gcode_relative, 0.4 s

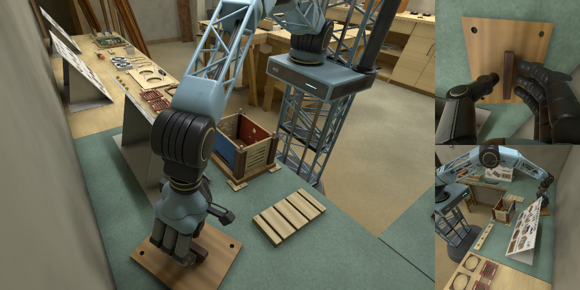R 849 418 55, 6 3 -100, 89 45 7, 32, tips 0 -29 176, 30 27 178, 0 26 178, -30 26 178. Base. Camera 949 692 554, -42 -67 -62, -85 52 2

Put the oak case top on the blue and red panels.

G91 G1 X0.1 Y-0.2 Z-0.8 A0.0 B0.0 C0.0 S26.4
M100 (thumb) 0.0 4.4 0.1
M100 (index) 0.0 -4.1 0.1
M100 (middle) 0.0 -4.1 0.1
M100 (ring) 0.0 -2.2 0.0
